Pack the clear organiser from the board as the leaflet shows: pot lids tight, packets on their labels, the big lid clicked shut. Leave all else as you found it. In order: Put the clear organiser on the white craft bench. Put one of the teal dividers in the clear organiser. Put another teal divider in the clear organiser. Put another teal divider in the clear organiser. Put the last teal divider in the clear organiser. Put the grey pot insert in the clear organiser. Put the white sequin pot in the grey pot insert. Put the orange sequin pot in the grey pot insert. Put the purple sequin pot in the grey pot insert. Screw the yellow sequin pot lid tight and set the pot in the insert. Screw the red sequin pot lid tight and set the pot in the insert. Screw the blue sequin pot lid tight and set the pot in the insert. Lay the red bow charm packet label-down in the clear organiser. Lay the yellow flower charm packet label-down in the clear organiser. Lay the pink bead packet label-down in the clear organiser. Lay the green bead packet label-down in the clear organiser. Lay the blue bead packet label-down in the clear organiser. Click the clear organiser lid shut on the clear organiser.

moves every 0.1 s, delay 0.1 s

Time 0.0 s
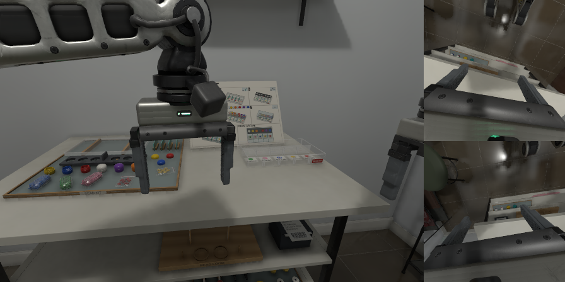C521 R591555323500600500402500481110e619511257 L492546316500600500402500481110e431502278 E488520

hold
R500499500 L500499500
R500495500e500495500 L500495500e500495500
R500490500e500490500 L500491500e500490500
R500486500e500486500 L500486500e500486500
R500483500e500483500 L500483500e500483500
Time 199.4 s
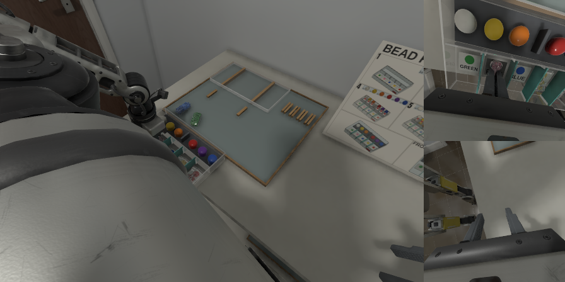C553 R576603258465586536571500570048e611527173 L455633345500600500573500432002e410527322 E550553

hold
hold
hold
hold
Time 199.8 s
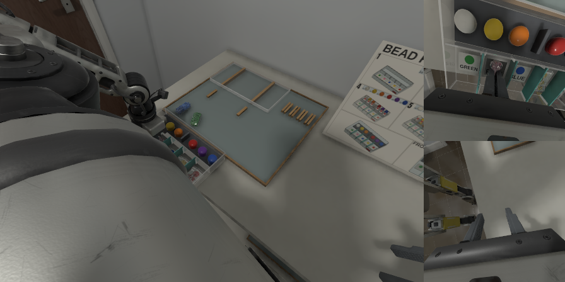C553 R576603258465586536571500570048e611527173 L455633345500600500573500432002e411527322 E550553

hold
L500500500500500500523
hold
hold
hold
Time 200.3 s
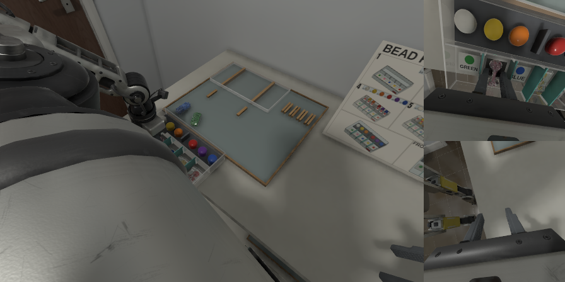C553 R576603258465586536571500570048e611527173 L455633345500600500573500432025e411527322 E550553

L500496500
L500488500
L501480500
L501476501e489496486
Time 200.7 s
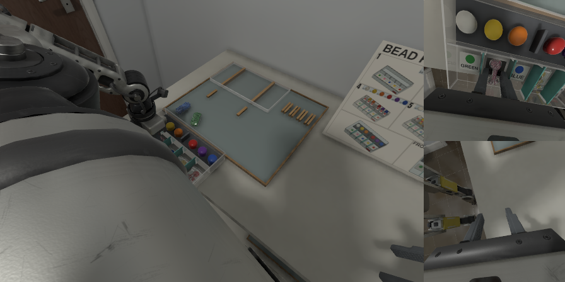C553 R576603258465586536571500570048e611527173 L455632345500600500573500432025e409526321 E550553

L506477505500497500500e494500491
L517484512500491500500e502505504
L526491519500487501500
L531495524500485500500
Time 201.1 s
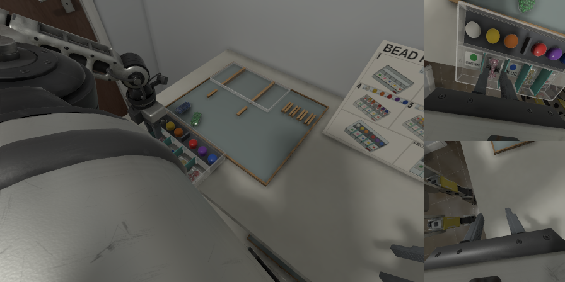C553 R577603258465586536571500570048e611527173 L457622347500600500575500434025e407526318 E550553

L532498524500484500500
L533499525500483500500
L533501524500484500500
L532503523500485500500
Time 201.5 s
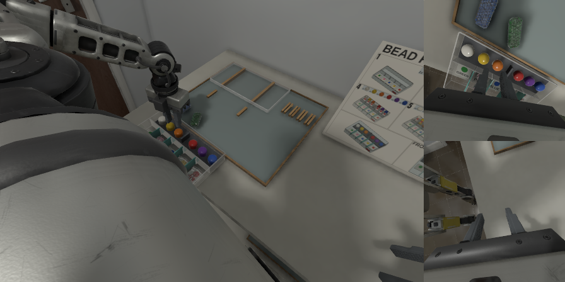C553 R576603258465586536571500570048e611527173 L472621358500600500590500456025e417530329 E550553

L527504520500486500500
L520507516501490500500
L512507510501494500500
L505504504
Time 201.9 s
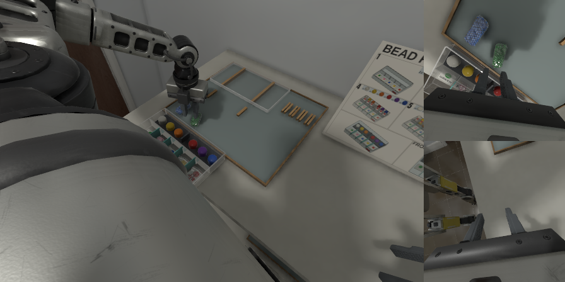C553 R576603258465587536571500570048e611527173 L484623366500600500597500475025e428533337 E550553

L501501501500499500500
hold
hold
L502505509500501500517
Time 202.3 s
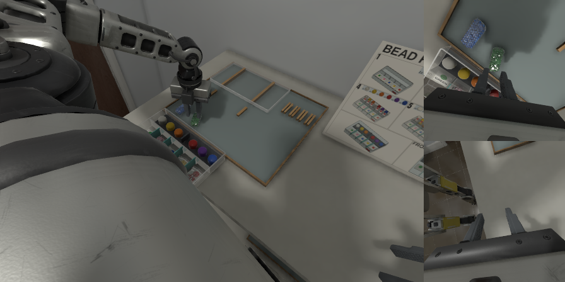C553 R576603258465586536571500570048e611527173 L486624367500600500597500478025e430534338 E550553

L504510516500502500500
L504517513
L502520506
L500518501
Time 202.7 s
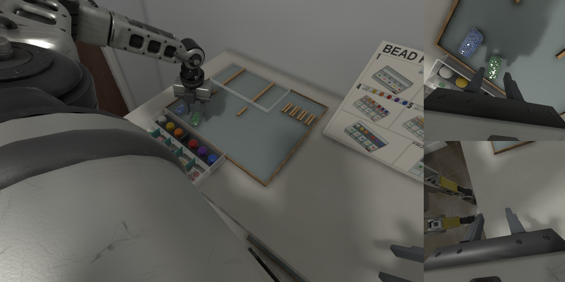C553 R576603258465586536571500570048e611527173 L487628372500600500597500476042e434536340 E550553

L500513500
L500507500
hold
hold
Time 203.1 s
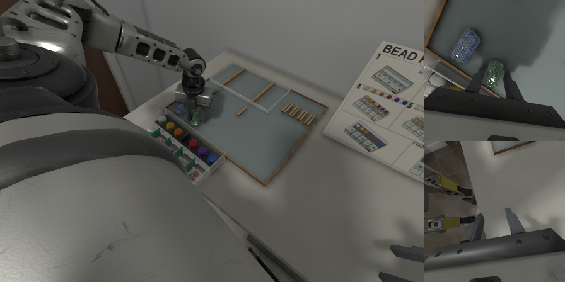C553 R576603258465586536571500570048e611527173 L487634372499600500597500476042e437538341 E550553

L500500500500501500497
hold
L500500500500500500497
hold
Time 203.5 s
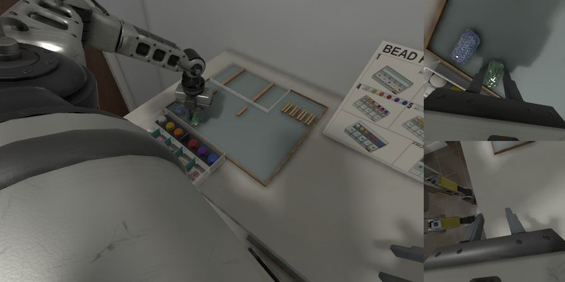C553 R576603258465586536571500570048e611527173 L487634372500600500597500475039e437538341 E550553

L500500500500500500497
hold
L500500500500500500497
hold
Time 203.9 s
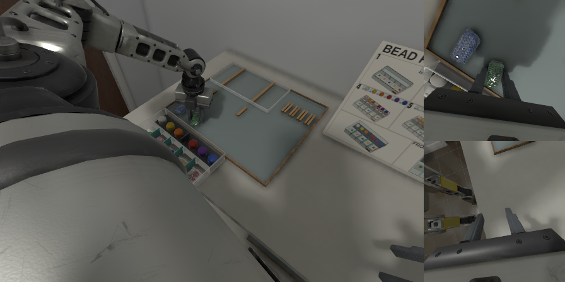C553 R576603258465586536571500570048e611527173 L487634372500600500597500475033e437538341 E550553

L500500500500500500497
hold
L500500500500500500497
hold
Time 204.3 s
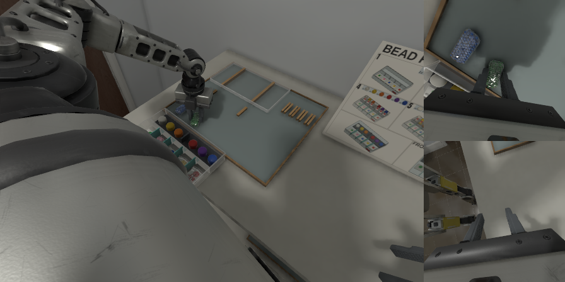C553 R576603258465586536571500570048e611527173 L487634372500600500597500475027e437538341 E550553

L500500500500500500497
hold
L500500500500500500497
hold
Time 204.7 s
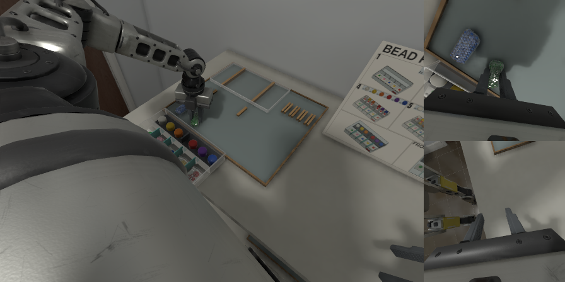C553 R576603258465586536571500570048e611527173 L487634372499600500597500475022e437538341 E550553

L500500500500500500497
hold
L500500500500500499497
hold
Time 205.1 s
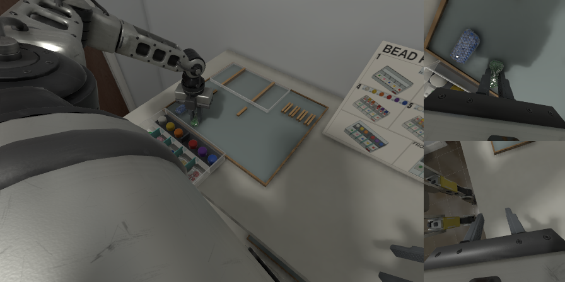C553 R576603258465586536571500570048e611527173 L487634372499600500597500475016e437538341 E550553

L500500500500500500497
hold
L500500500500500500497
hold
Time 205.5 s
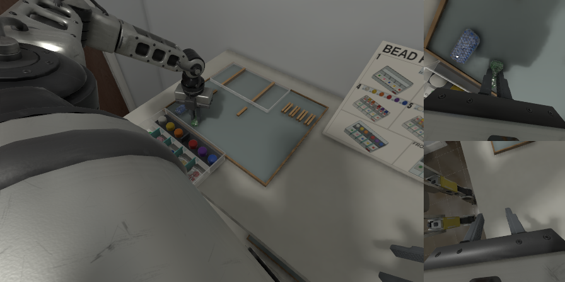C553 R576603258465586536571500570048e611527173 L487634372500600500597500475011e437538341 E550553

L500500500500500500497
hold
hold
hold
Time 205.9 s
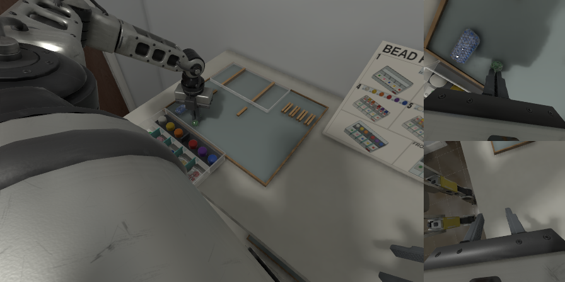C553 R576603258465586536571500570048e611527173 L487634372500600500597500475003e437538341 E550553

hold
L500500500
L500498500
L500491500
L499483500
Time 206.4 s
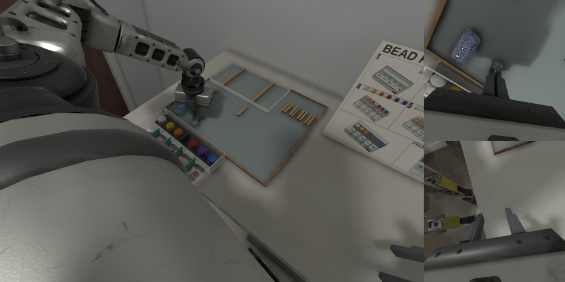C553 R576603258465586536571500570048e611527173 L487633372500600500597500475002e437538341 E550553

L495476498500501500500
L489474495500504500500
L477479490500508500500
L466485486500512500500
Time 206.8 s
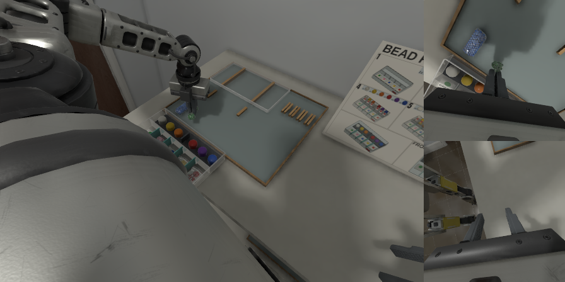C553 R576603258465586536571500570048e611527173 L484623371500600500596500471002e431534338 E550553

L458491483500514500500
L457495481500515500500e466490473
L457499481500515500500e468492472
L457500482500515500500e472492470
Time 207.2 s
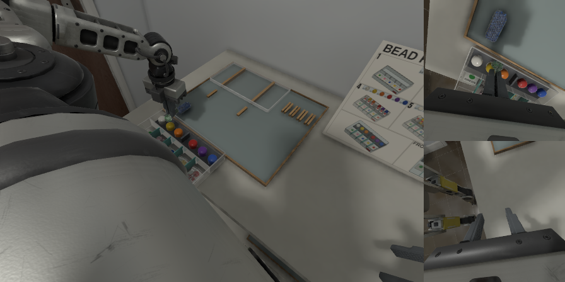C553 R576603258465586536571500570048e611527173 L466619363500600500588500452002e416529328 E550553

L458502483500514500500
L461504483500513501500
L471506487500510500500
L480507492499507500500
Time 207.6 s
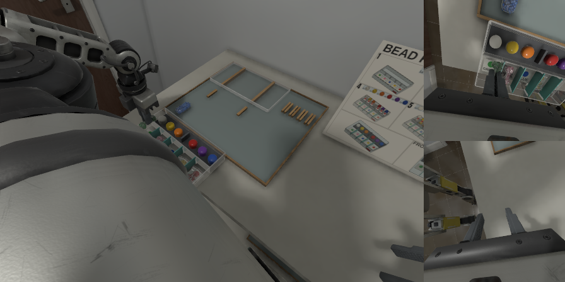C553 R577603258465586536571500570048e611527173 L448620356500600501576501435002e406525316 E550553

L490505496
hold
hold
hold
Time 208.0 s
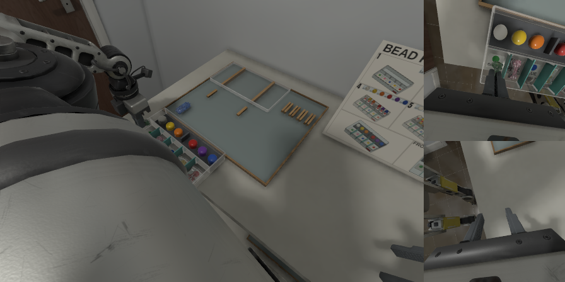C553 R576603258465586536571500570048e611527173 L445622355500600500573500432002e404524313 E550553

L500500501
hold
hold
hold
hold
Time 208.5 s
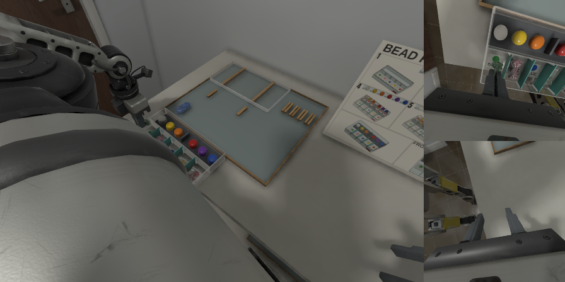C553 R576603258465586536571500570048e611527173 L445622355500600500573500432002e404524314 E550553

hold
hold
L500508500
L501517500501500500500
L501522500
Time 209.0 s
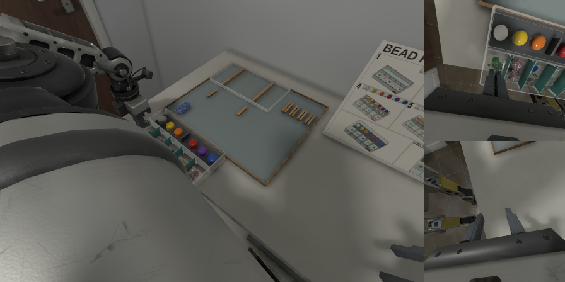C553 R576603258465586536571500570048e611527173 L445625355500600500573500432003e405524314 E550553

L500521500
L499516500
L500510500
L500505500
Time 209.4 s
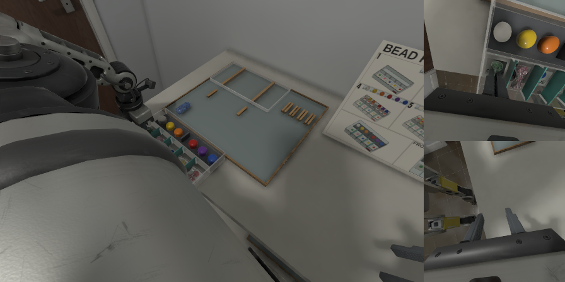C553 R576603258465586536571500570048e611527173 L445633355500600500573500432002e408526319 E550553

hold
hold
hold
hold
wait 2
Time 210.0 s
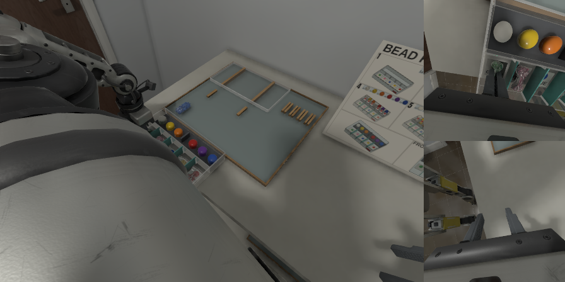C553 R576603258465586536571500570048e611527173 L445633355500600501573500432002e409526320 E550553

hold
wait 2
L500500500500500500523
hold
hold
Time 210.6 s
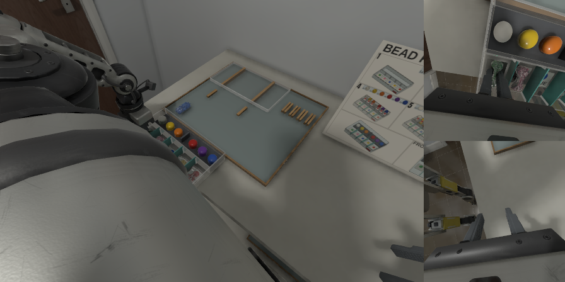C553 R576603258465586536571500570048e611527173 L445633355500600501573500432011e409526320 E550553

hold
L500498500
L500489500e494500492
L501479501e491498488
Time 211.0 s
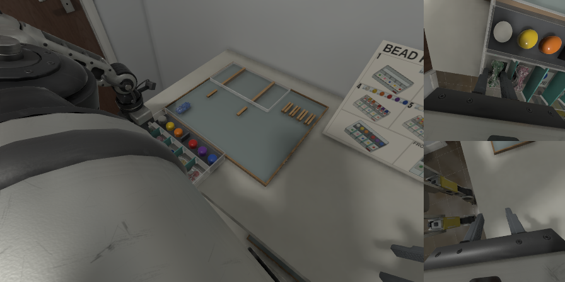C553 R576603258465586536571500570048e611527173 L445632355500600500573500432025e409526320 E550553

L502474502e492497488
L506476506e496498494
L517483518499501500500e506505508
L529490531
